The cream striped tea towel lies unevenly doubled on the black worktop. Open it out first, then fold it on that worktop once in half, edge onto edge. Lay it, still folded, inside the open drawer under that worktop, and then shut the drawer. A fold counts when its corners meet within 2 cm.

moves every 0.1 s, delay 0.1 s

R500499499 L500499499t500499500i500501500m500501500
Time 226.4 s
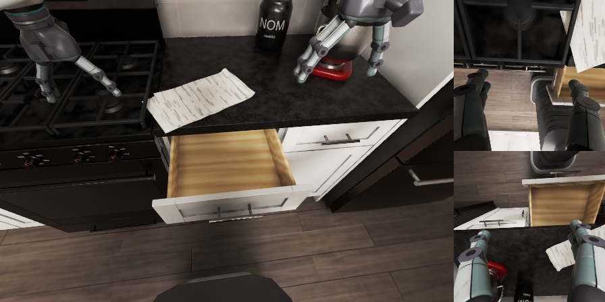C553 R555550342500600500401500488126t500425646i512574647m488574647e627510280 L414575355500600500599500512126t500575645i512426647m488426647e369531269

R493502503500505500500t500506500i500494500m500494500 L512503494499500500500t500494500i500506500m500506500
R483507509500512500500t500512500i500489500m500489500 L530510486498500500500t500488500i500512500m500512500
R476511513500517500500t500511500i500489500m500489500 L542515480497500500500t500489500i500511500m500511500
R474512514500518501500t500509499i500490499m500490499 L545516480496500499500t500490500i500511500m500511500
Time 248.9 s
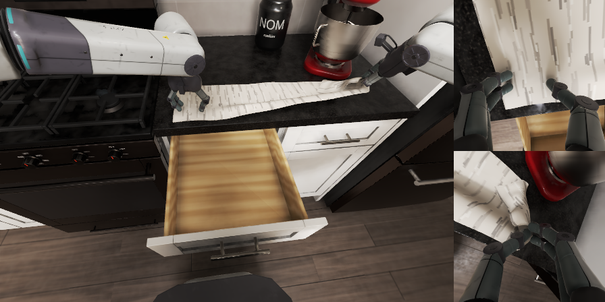C553 R615587391504585552573462557000t500494645i512506647m488508646e643541269 L472605379498598518599504487055t500536646i512465647m488465647e410523298

R503514492487514506500
R504515491487513506500
R504515491488513505500
R504514491488513505500
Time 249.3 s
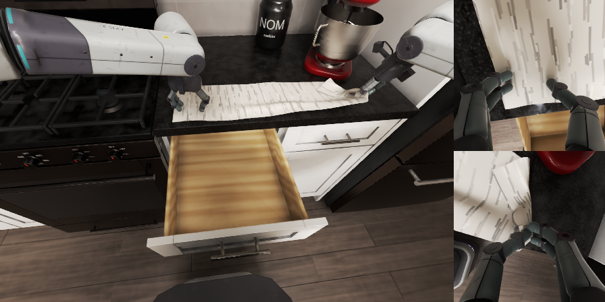C553 R617594388505594534586479546000t500495645i512506647m488508646e640539274 L472605378498598518599504487055t500537646i512465647m488465647e410523297

R504514492487514506500
R503513493489512506500
R501507495493507503500
R500501497
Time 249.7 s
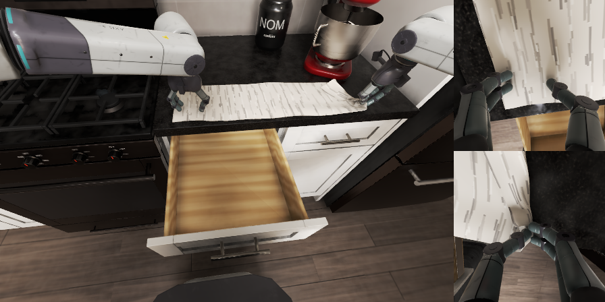C553 R619601384501599516595494531000t500495645i512506647m488508646e637538279 L472605378498598518599504487055t500537646i512465647m488464647e410523297

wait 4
R500498499
hold
hold
hold
R500500499t500526483i500478488m500481490 Lt500502500
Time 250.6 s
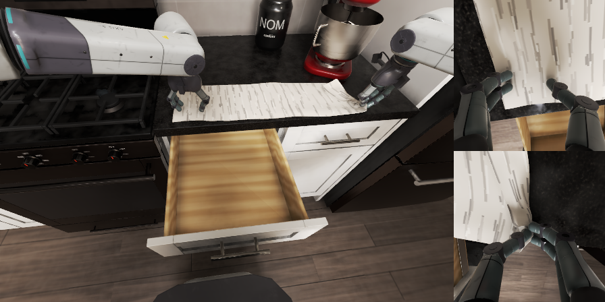C553 R619602384501599514596495529000t500495645i512506647m488508646e637538280 L472605378498598518599504487055t500537646i512465647m488464647e410523297

R501501500t500509493i500493495m500494496
R502501500t500489499i500510499m500509500
R501500500t500482501i500516500m500515501
R501500500t500480502i500517501m500518502
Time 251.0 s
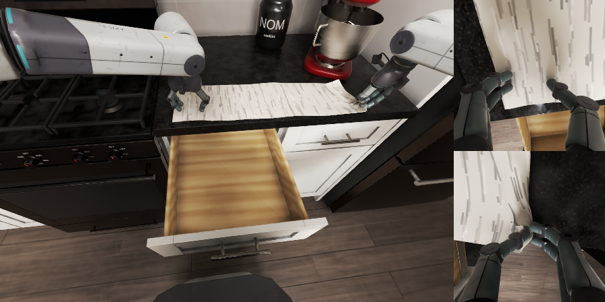C553 R620603384501599514596495529003t500490644i512511646m488510645e637538280 L472605378498598518599504487055t500537645i512465647m488465647e410523297

R501500500t500488501i500510500m500510501e497496504
R501501500t500496500i500503500
R500500500
R500501500t500501500m500499500
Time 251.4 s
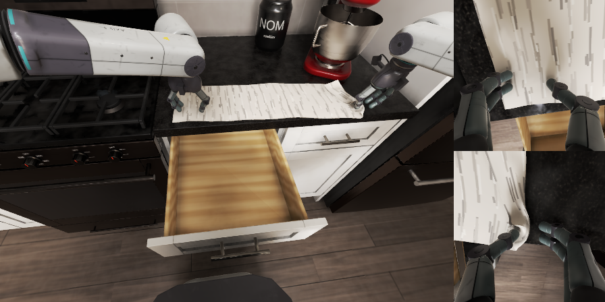C553 R621604385501599514596495529031t500475645i512523646m488524647e636537281 L472605379498598518599504487055t500537645i512465647m488464647e410523298

R501500500 Lt500502501
R506500501
R510499501
R512498502
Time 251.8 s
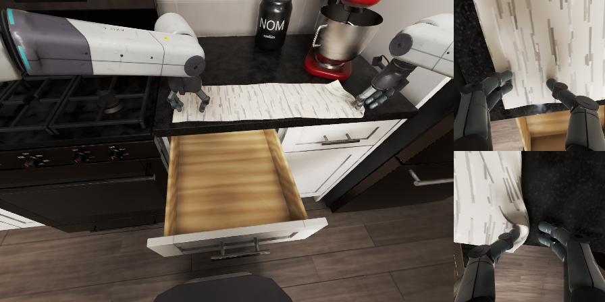C553 R623605385501599514596495529030t500476645i512523647m488523647e636538281 L472605379498598518599504487055t500537646i512465647m488464647e410523298

R514498502
R515498502
R516498502
R517498502
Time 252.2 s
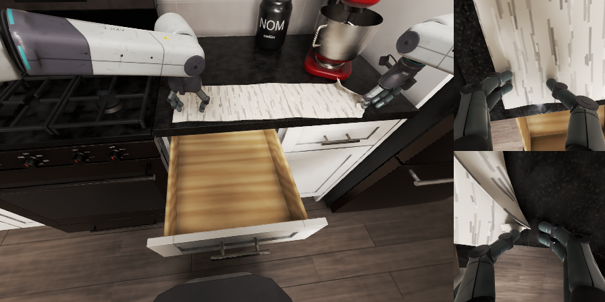C553 R629605387501599514596495529030t500476645i512523647m488523647e636538282 L472605379498598518599504487055t500537646i512465647m488464647e410523298

R517498502
R517498502
R516496502
R512488500
